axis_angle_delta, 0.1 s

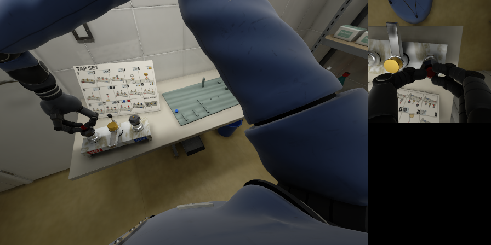R 578 301 151, 0 0 -100, -5 100 0, 9, tips 0 -17 158, 15 14 160, -15 15 160. Base. Camera 130 -22 590, 62 -18 -77, -28 -96 0

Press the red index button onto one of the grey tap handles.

position: 0.0 0.0 -0.6; gripper: 0.0; thumb: 0.0 0.7 -0.4; index: 0.0 -0.8 -0.4; middle: 0.0 -0.9 -0.5
